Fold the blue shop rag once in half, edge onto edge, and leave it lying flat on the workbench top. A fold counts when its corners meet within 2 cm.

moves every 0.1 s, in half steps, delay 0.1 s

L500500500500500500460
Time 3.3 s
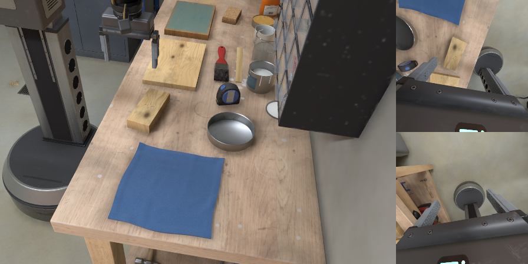C544 R331628413500600500401500514110e294532465 L465624436500600500401500514110e478536495

L501506485500500500460
L502516463500500500460
L502536436500502500460
L504554415500502500460
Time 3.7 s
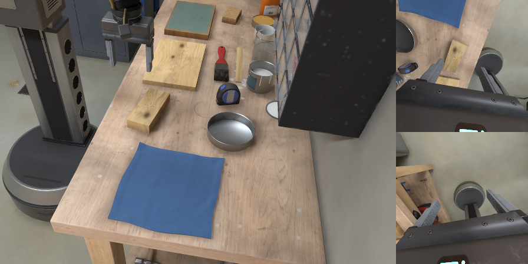C544 R331628413500600500401500514110e294532465 L465626432500600500401500514074e477536492

L506570407500502500465
L504576407
L504582413
L505588419498502498500
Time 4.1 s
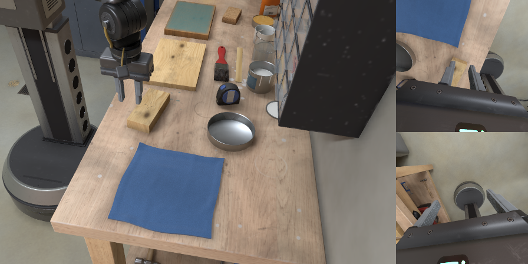C544 R331628413500600500401500514110e294532465 L466640413500600501401500516032e474542473

L505588427
L503584438
L502572453498502500500
L501556467
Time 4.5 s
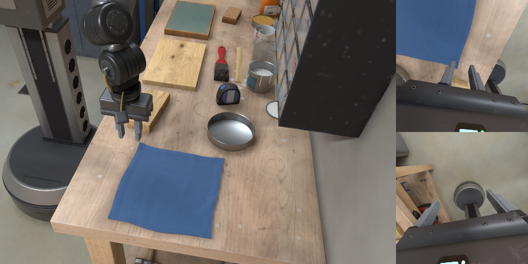C544 R331628413500600500401500514110e294532465 L467657400500600501401500517032e469553456

L500534482
L500514492
hold
hold
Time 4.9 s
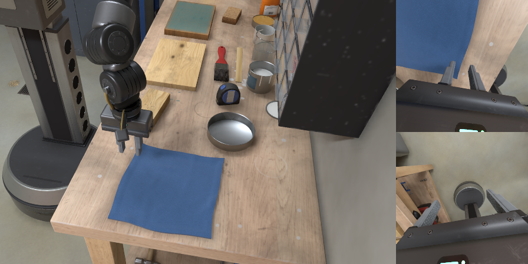C544 R331628413500600500401500514110e294532465 L467663396500600500402500517032e468559450

hold
L500520500
L500540500
L502548500
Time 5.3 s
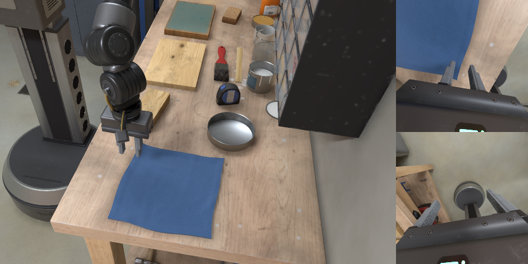C544 R331628413500600500401500514110e294532465 L467666396500600500402500517032e468560450

L502542498
L500536500
L498528500
L500516500
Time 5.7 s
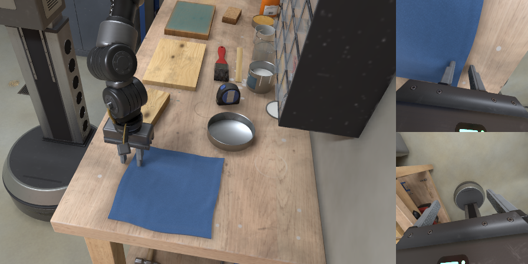C544 R331628413500600500401500514110e294532465 L467674396500600500402500517032e468565447

hold
L500508500
hold
hold
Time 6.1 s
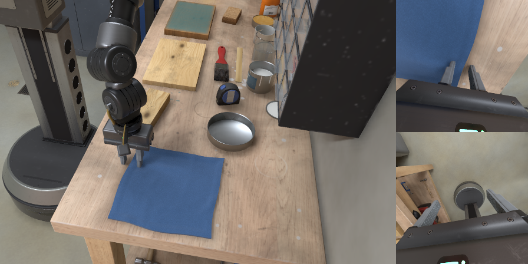C544 R331628413500600500401500514110e294532465 L467675396501600500401501517032e468566447

L500508500500500502494
L502508500500500502487
hold
L498508500502500502487
hold
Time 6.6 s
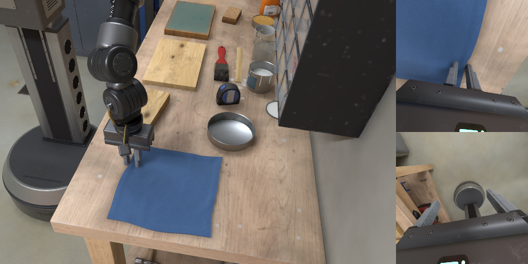C544 R331628413500600500401500514110e294532465 L468674396501600499401501517014e468566447

L498508502500500502493
L498508502500500502493
hold
hold
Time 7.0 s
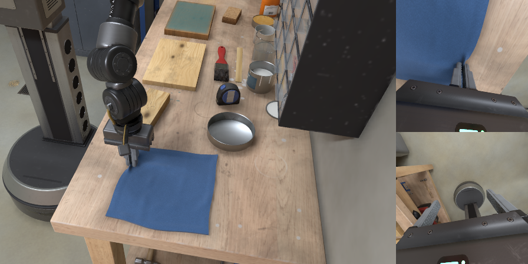C544 R331628413500600500401500514110e294532465 L468674396501600499401501517005e468566447

hold
hold
L498508502
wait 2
L502492500500508502500
L507476496500516502500
L521468485500524498500
L536466478497530497500
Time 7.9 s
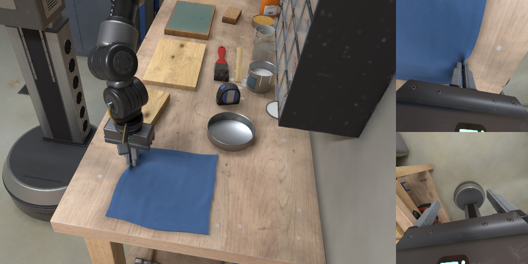C544 R331628413500600500401500514110e294532465 L468673395500600500402500522005e468565448

L553476470494534493500
L568488467492532492500
L583496468492520490500
L591498476490504492500
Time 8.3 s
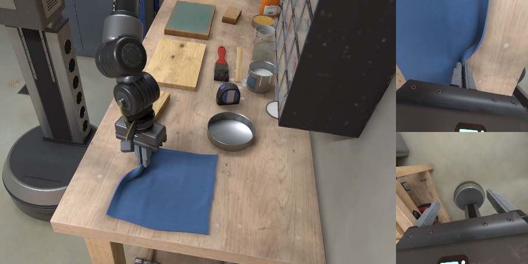C544 R331628413500600500401500514110e294532465 L478668390504600496410505542005e466564447

L601498492488480492500
L610496505484460493500
L613494510482450494500
L612496508483452496500
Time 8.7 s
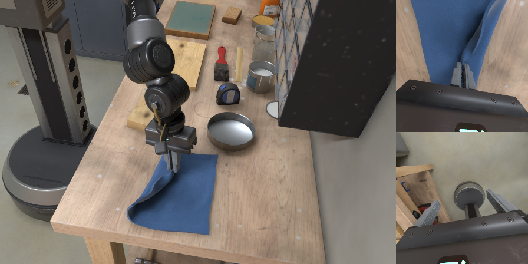C544 R331628413500600500401500514110e294532465 L498667387509599489406513532005e471568449

L599504503487466497500
L580512501491480496500
L537518500
L503520503498500498500
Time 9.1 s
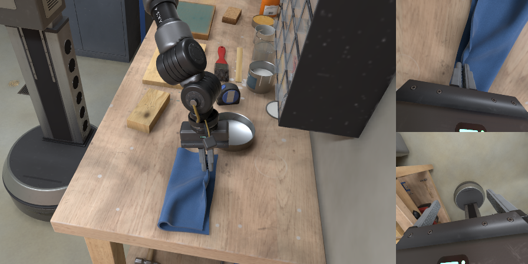C544 R331628413500600500401500514110e294532465 L518668388515597483402516507005e477575452

L491514504
hold
L498500500
hold
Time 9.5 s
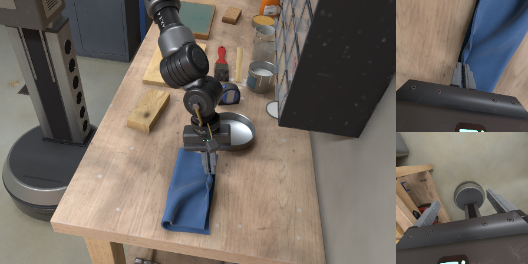C544 R331628413500600500401500514110e294532465 L518671389516597482402517507005e478577453

hold
L494498501
L491498504
L489500505
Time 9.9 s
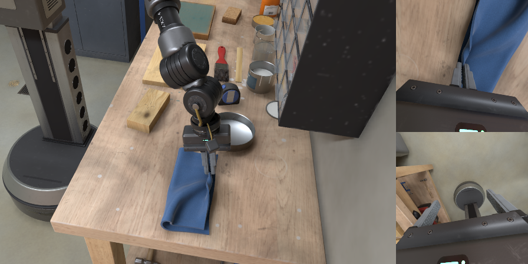C544 R331628413500600500401500514110e294532465 L518671389516597482402517507005e478577453

L491502504500500500517
hold
hold
hold
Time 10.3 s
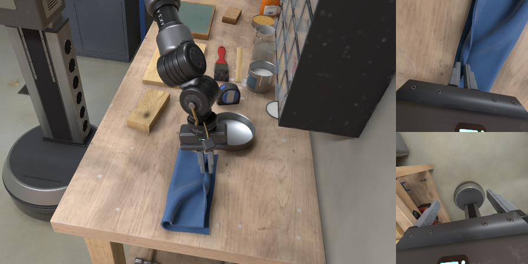C544 R331628413500600500401500514110e294532465 L517671389516597482402517507016e478576454

hold
L498496502
L500494502
L502484502
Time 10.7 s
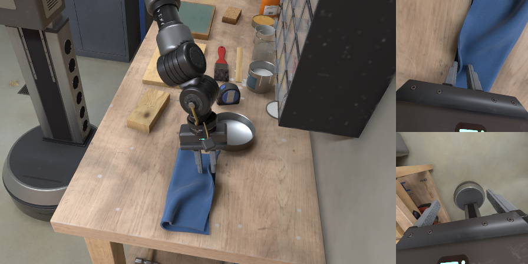C544 R331628413500600500401500514110e294532465 L516671389516597482402517507022e478575454

L503468503500500500540
L500442508500500500540e495456513
L491420516500500500540e495436526
L474408532500500500540e503426544
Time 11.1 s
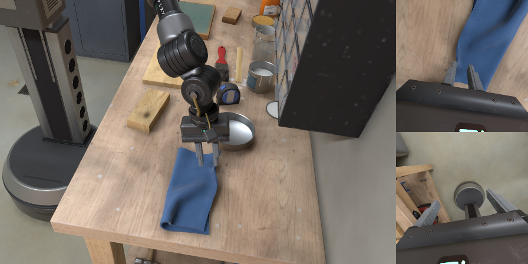C544 R331628413500600500401500514110e294532465 L517663390516597482402517507033e478571456

L457410548500500500540
L443426568502500500540
L435444578502500500540
L437462575502500500527
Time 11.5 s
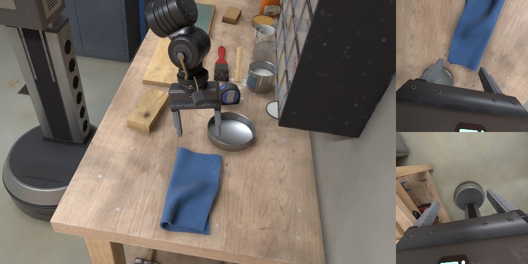C544 R331628413500600500401500514110e294532465 L508646401516597482402518507090e480556468

L446476561
L467488536
hold
hold
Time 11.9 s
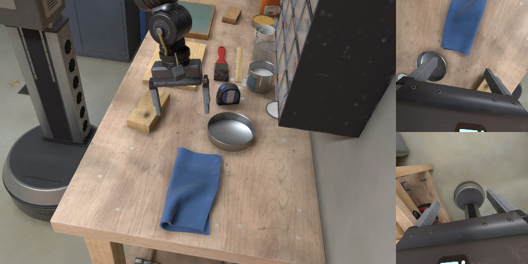C544 R331628413500600500401500514110e294532465 L499641411516597481402518507110e484550481

L500502500
hold
L497502488496500501460
L494506464490500502460
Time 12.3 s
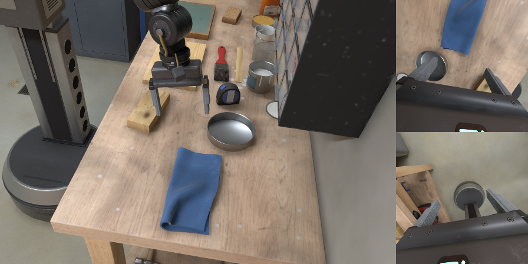C544 R331628413500600500401500514110e294532465 L499642411516597482402517507110e483550481

L492512434486500501460
L488516408484500501460
L485520393484502499460
L484522389482502500460
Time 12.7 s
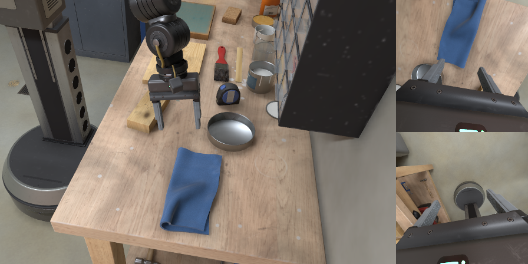C544 R331628413500600500401500514110e294532465 L497644397515595473402517505071e483553475

L484526391482502500460
L487528392482500502460
L487534394482500502465
L487540394482500500500
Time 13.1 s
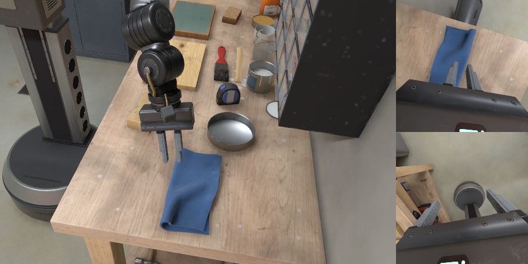C544 R331628413500600500401500514110e294532465 L494650375514592463402517504014e477560461

L487546403482502500500
L488548415482502500500
L490546437482502502500
L495542456480500502500
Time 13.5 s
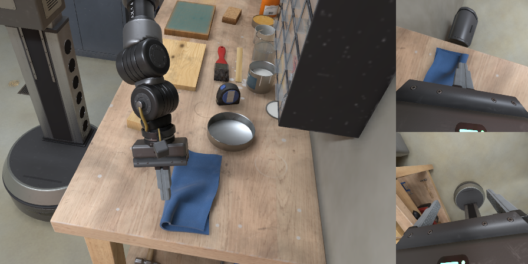C544 R331628413500600500401500514110e294532465 L492659357513587453401517503000e471571448

L499536476484500501500
L500534490
L497534497e488514484
L498532498e473498479
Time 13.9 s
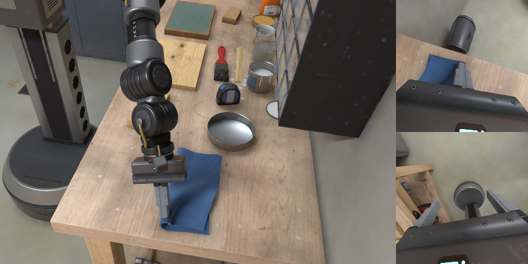C544 R331628413500600500401500514110e294532465 L492667352512583446401516502000e471579445

L498520500e471490478
hold
L500500502
hold
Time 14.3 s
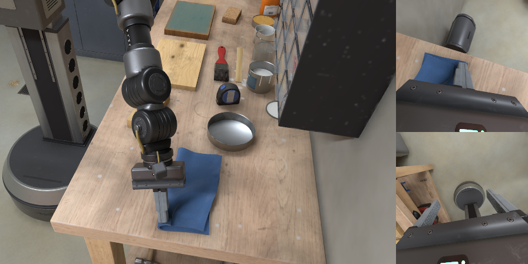C544 R331628413500600500401500514110e294532465 L491671352512583445401516502000e467578442

hold
hold
L498480500
L498458502500500498540
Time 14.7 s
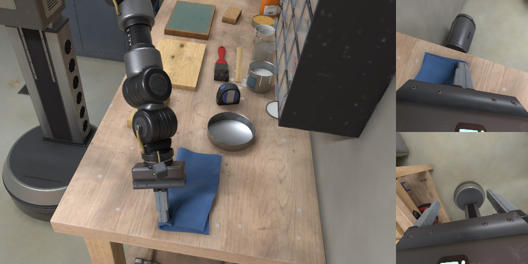C544 R331628413500600500401500514110e294532465 L491671352512583445401516502000e467578442

L500434508500500500540
L500422518500500500540
L490412539500500500540
L479414562500500500540e518410564
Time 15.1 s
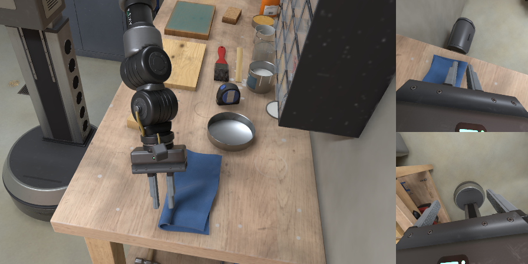C544 R331628413500600500401500514110e294532465 L491658355513583445401516502029e468570446

L470426580500500500540
L466442589500500500540
L462458590502500500540
L464472579502500500531
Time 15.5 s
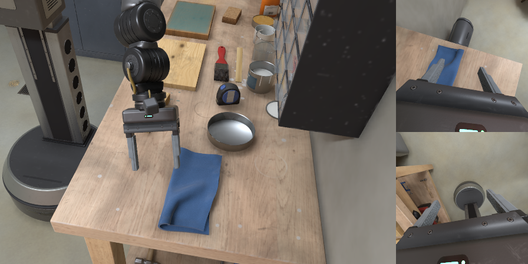C544 R331628413500600500401500514110e294532465 L485643370513582444401517502087e473554460

L476486550
L490496521
L498502502
hold
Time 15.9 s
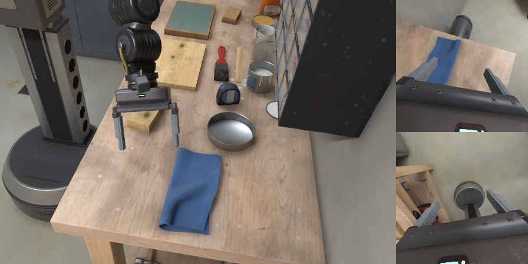C544 R331628413500600500401500514110e294532465 L481641379513582445401517502110e476548469

hold
hold
hold
hold
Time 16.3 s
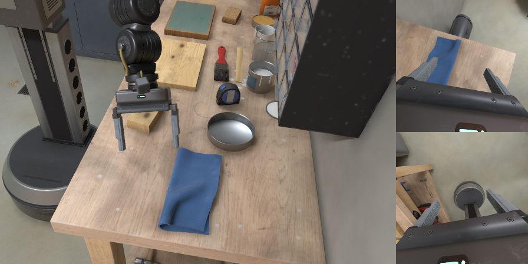C544 R331628413500600500401500514110e294532465 L481641379513583445401517502110e476548469

hold
hold
hold
hold
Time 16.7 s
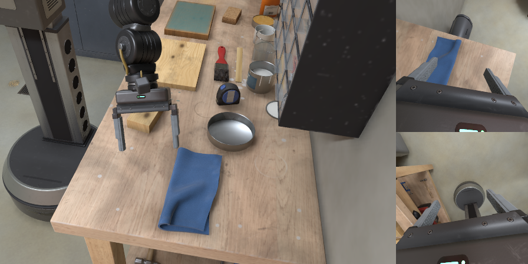C544 R331628413500600500401500514110e294532465 L481641379513583445401517502110e476548469

hold
hold
hold
hold
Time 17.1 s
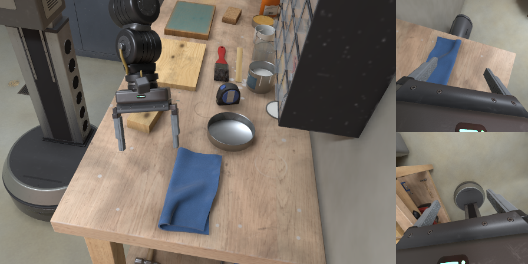C544 R331628413500600500401500514110e294532465 L481641379513583445401517502110e476548469

done
